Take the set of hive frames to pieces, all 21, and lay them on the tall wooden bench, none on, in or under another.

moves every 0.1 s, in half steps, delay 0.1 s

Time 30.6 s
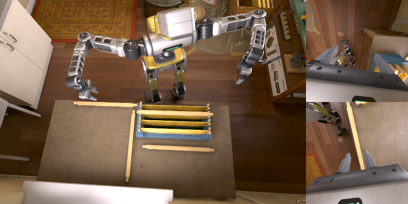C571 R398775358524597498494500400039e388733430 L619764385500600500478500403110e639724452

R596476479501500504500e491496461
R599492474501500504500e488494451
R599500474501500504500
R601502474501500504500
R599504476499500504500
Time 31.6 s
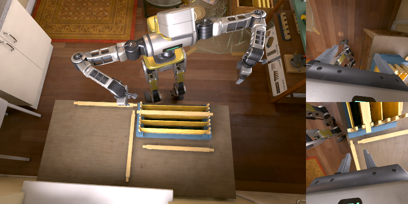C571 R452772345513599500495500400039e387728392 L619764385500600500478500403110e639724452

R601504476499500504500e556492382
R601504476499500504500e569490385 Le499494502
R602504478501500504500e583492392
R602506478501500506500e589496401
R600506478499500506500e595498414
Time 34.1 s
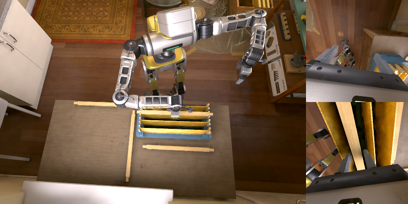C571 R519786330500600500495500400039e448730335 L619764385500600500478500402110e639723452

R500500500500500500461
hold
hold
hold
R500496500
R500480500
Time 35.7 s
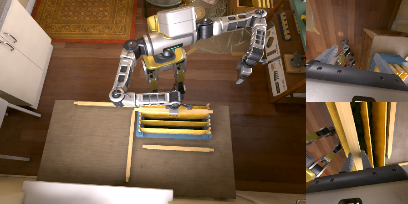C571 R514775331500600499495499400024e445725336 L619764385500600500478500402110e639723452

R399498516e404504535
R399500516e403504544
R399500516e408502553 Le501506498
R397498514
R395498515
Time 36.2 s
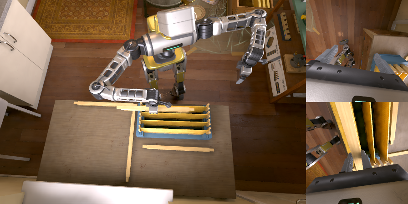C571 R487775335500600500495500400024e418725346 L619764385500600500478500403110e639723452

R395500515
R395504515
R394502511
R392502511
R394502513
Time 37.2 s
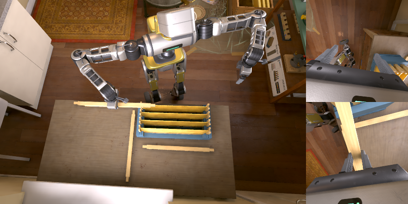C571 R428775342500600500495500400024e386728397 L619764385500600500478500403110e639724452

R394498513e500506568
R394500513e501504557
R398508512e502502551
R402522513e503502540
R413544513500502502500e504502532
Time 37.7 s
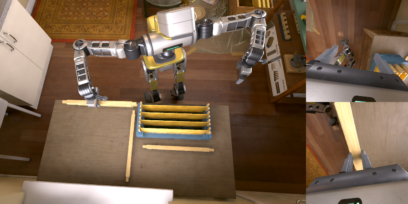C571 R400776346500600500495500400024e385729415 L619764385500600500478500403110e639724452

R425562512e504502524
R443580510e503504512
R462594505
R482602500
R496602499e498504482
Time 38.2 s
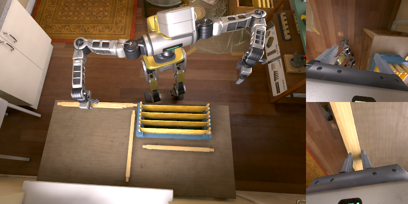C571 R383797349500600501494501400024e386730420 L619764385500600500478500403110e639724452

R502594500e498510474
R502582500e498510476
R502564500
R502548500
R502528500
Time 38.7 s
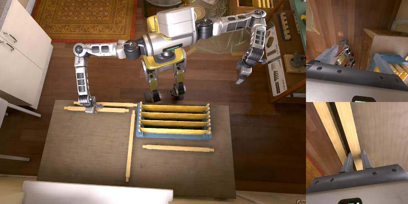C571 R383820348499600501494501400024e385732413 L619764385500600500478500403110e639724452

R502512501500500500515
R500502502500500500512
hold
hold
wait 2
R500470500
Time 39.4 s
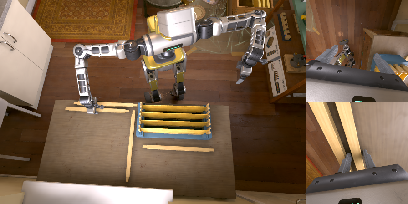C571 R383823348499600500494500400036e385732411 L619764385500600500478500403110e639724452

R500436500
R500414502e503498538
R500402502e503498538
R503396497e503498522
R509396496500500498486
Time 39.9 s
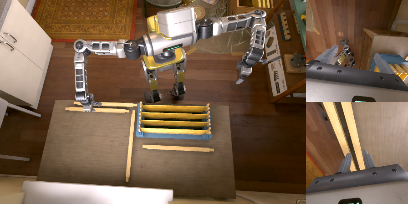C571 R383805349499600500494500400036e386731418 L619764385500600500478500403110e639724452

R526404490499500496500
R546414487501500496500
R567428478501500496500e495498472
R584446472501500494500e496502456
R596468465502498491500e496506448
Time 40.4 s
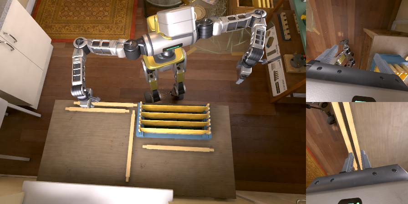C571 R393780345502600499494499400022e385729418 L619764385500600500478500403110e639724452

R600486462500498490500
R602498461500500490500
R604502463500500490500
R605500465500500490500
R603500465500500490500
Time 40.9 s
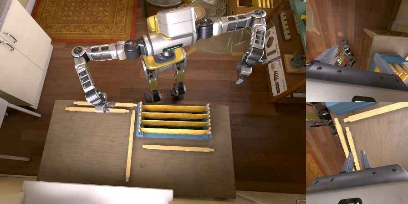C571 R421776335511599500495500400022e385729401 L619764385500600500478500403110e639724452

R603502465500500490500
R603502465500500490500
R603500465498500490500
R603500465498500490500
R604500463500500490500
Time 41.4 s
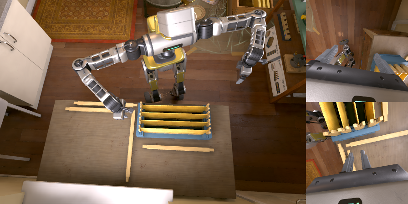C571 R449776326519598499495500400022e391727380 L619764385500600500478500403110e639724452

R604498461500500490500
R602498463498500490500e553494428
R601500468498500490500e554492434
R601500466498500490500e557494437
R598500464500500490500
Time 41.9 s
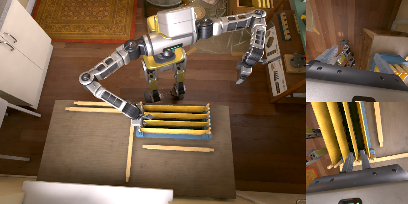C571 R478776316528596499495500400022e404726359 L619764385500600500478500403110e639724452

R601502466500500490500
R601504468498500490500
R588502473498500492500
R569500478499500494500
R538498487
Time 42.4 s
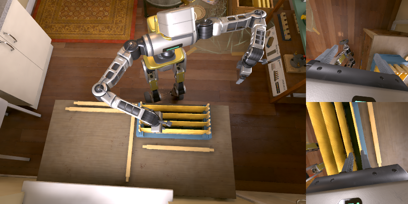C571 R505777307535593499495501400022e423727344 L619764385500600500478500402110e639724452

hold
hold
hold
hold
hold
R498524500
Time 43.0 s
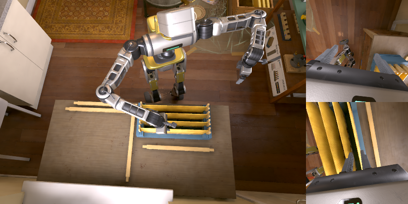C571 R510776306537593498495500400022e427727342 L619764385500600500478500403110e639724452

R498546499
R498550499
R498542500
R498528500
R500516500
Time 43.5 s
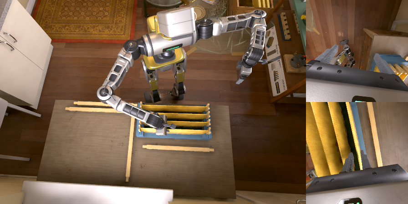C571 R510786306537593498495500400022e426731342 L619764385500600500478500403110e639724452

hold
hold
R500500500500500500478
hold
hold
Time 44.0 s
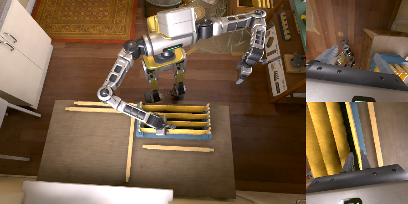C571 R509788306537593498495500400008e426732342 L619764385500600500478500402110e639724452

hold
R500494500
R500470500
R500442500e498470499
R501416498
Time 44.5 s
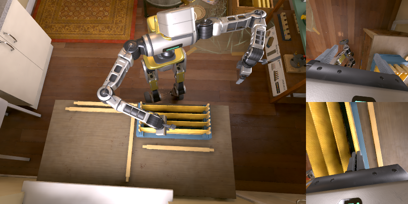C571 R509786306537593498495500400002e426731342 L619764385500600500478500403110e639724452

R501400498
R500396500
R499398502
R500404502
R502416501
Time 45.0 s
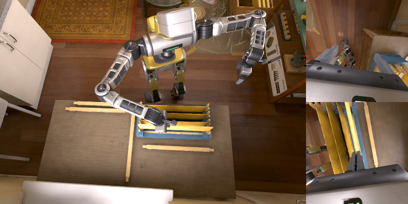C571 R509760306537593498495500400002e427720342 L619764385500600500478500402110e639724452

R502450500
hold
R500500500
R500500500
R494500499
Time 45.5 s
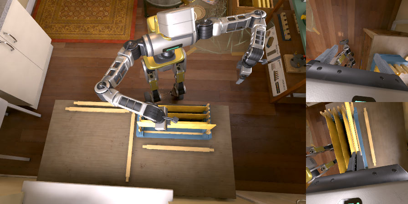C571 R510748306537593498495500400002e429716342 L619764385500600500478500403110e639724452

R462500497495508503500
R427502495490516509500e445494529
R402502495489522513500e437494538
R391502493487524515500e433500545
R387504492487524515500
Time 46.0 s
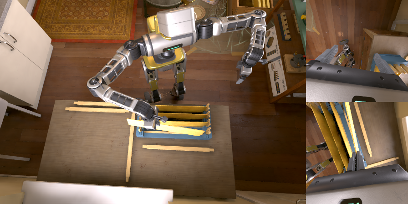C571 R492749304529595487482492402002e419715347 L619764385500600500478500403110e639724452

R385506492487526515500
R385506492487526515500
R386506494487524515500
R388510496487524515500
R389514493487526515500
